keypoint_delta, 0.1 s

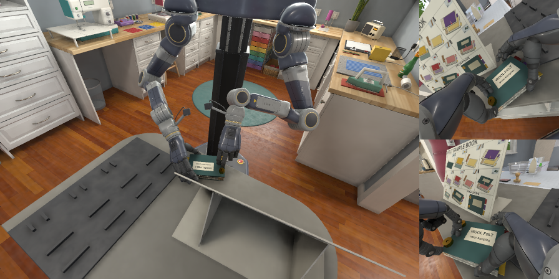R -5 573 457, 69 72 -9, -7 -7 -100, 96, tips 13 -16 121, 21 116 118, 2 93 125, -12 117 116, -28 114 95. L 89 555 484, 0 100 0, 20 0 98, 34, tips 15 -23 124, 23 -71 125, 6 -71 125, -10 -40 66, -22 -39 59. Base. Camera 597, 5 69 73, 100 -7 0

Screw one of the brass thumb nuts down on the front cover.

R501500500499500499499499499t500497498i500504498m500503500r500504497l500503497 L500500500501500504499500496t500500500m500500500r500500500l500501500 B500500500
